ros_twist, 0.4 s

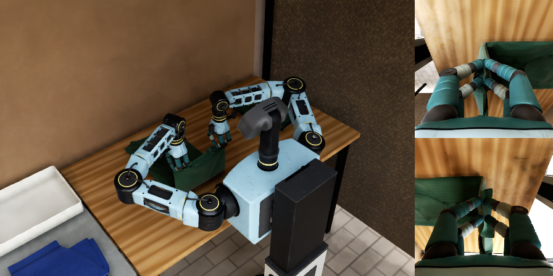R 439 -112 199, 4 0 -100, -100 0 -4, 1, tips 19 -10 129, 19 6 127, -19 8 128, -19 -8 128. L 440 105 199, 3 0 -100, 100 -1 3, 0, tips 19 7 128, 19 -6 127, -19 -7 128, -19 7 129. Base. Camera -633 753 1364, 62 -46 -64, -63 -78 -4

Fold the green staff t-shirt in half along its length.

right_twist: {linear: {x: 0.035, y: -0.001, z: 0.039}, angular: {x: -0.01, y: -0.02, z: 0.00}}
right_gripper: {position: 0.000}
right_thumb: {thumb_x: 0.000, thumb_y: 0.000, thumb_z: 0.000}
right_index: {index_x: 0.000, index_y: 0.000, index_z: 0.000}
right_middle: {middle_x: 0.000, middle_y: 0.000, middle_z: 0.000}
right_ring: {ring_x: 0.000, ring_y: 0.000, ring_z: 0.000}
left_twist: {linear: {x: 0.038, y: 0.000, z: 0.037}, angular: {x: 0.00, y: -0.01, z: 0.00}}
left_gripper: {position: 0.000}
left_thumb: {thumb_x: -0.001, thumb_y: -0.002, thumb_z: -0.002}
left_index: {index_x: 0.000, index_y: 0.000, index_z: 0.000}
left_middle: {middle_x: 0.000, middle_y: 0.000, middle_z: 0.000}
left_ring: {ring_x: 0.000, ring_y: -0.003, ring_z: -0.001}
cmd_vel: {linear: {x: 0.000, y: 0.000}, angular: {z: 0.000}}
